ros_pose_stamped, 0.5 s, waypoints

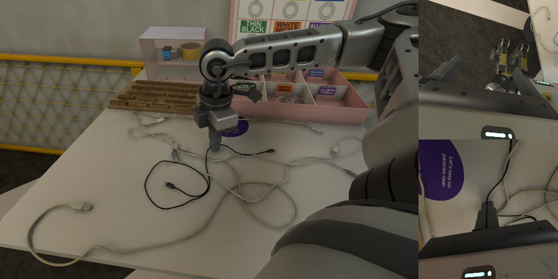R 372 -295 21, 0 0 -100, -96 26 0, 1. L 234 330 411, 0 0 -100, 0 -100 0, 110. Base. Head -40 42. Camera 105 -54 364, 57 -48 -67, -64 -77 0
right_pose: {position: {x: 0.3720, y: -0.2949, z: 0.0207}, orientation: {x: -0.607, y: 0.795, z: 0.000, w: 0.001}}
right_gripper: {position: 0.0005}
left_pose: {position: {x: 0.2339, y: 0.3296, z: 0.4112}, orientation: {x: 1.000, y: 0.001, z: 0.001, w: 0.001}}
left_gripper: {position: 0.1100}
base: {forward: 0.0000, left: 0.0000, turn_left: 0.000}
head: {pan: -0.696, tilt: 0.733}

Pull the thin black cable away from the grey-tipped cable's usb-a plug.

right_pose: {position: {x: 0.2992, y: -0.2887, z: 0.0374}, orientation: {x: -0.607, y: 0.795, z: 0.001, w: -0.003}}
right_gripper: {position: 0.0000}
left_pose: {position: {x: 0.2336, y: 0.3297, z: 0.4113}, orientation: {x: 1.000, y: 0.001, z: 0.001, w: 0.001}}
